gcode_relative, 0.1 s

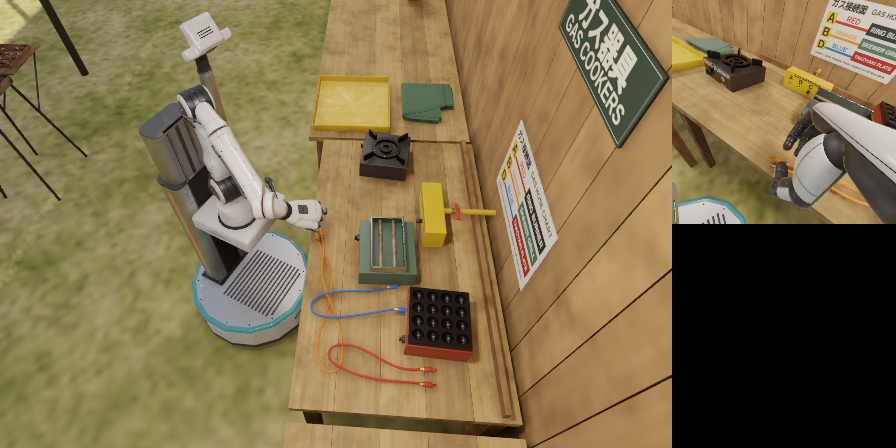R 386 48 938, -21 27 -94, 79 61 0, 11, tips 24 43 155, 25 90 157, 9 62 105, -14 57 94, -31 55 84. Base. Camera 982 -760 2212, -31 52 -80, 88 48 -2

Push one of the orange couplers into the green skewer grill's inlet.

G91 G1 X3.0 Y6.9 Z-9.1 A0.4 B0.6 C-0.9 S11.1
M100 (base) -1.0 0.2 0.0
